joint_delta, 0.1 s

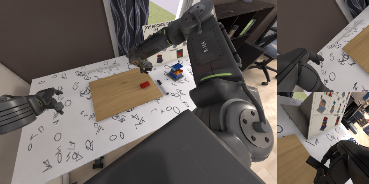R joints 109 40 -144 93 75 -74 138, 530 -369 786, 0 1 -100, 11 -99 -1, 5, tips 15 25 90, 16 49 92, 5 38 54, -8 35 48, -18 35 44. L joints 108 50 -116 134 41 -65 90, 478 122 905, 17 -3 -99, -97 17 -17, 81, tips 12 8 104, 20 -86 105, 5 -87 105, -9 -34 55, -18 -33 50. Torso joints 627. Base. Head -33 55. Camera 114 -40 1287, 48 -32 -82, -55 -84 0

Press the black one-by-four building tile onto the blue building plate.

R532575492563413524426495t500503498i501496497m500500500r500499500l500500500 L500499500500500500500500t500500500i500501500m500500500r500500500l500500500 B500500500
